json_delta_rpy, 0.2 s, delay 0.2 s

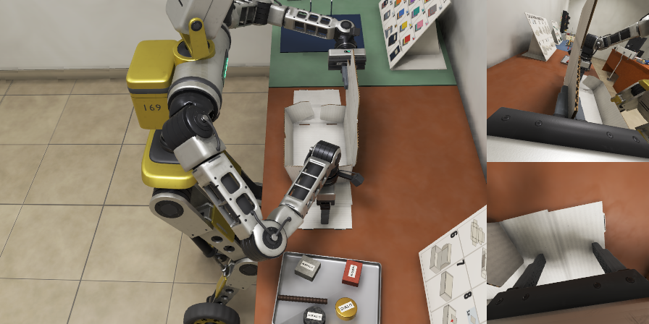R 362 -140 15, 1 0 -100, 3 -100 0, 90. L 438 200 165, 2 -98 -21, -100 -2 1, 3. Base. Camera 298 -1066 1221, -11 67 -74, 99 8 -7

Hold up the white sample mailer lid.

{"right": {"grip": 0.82}, "left": {"grip": 0.00}}
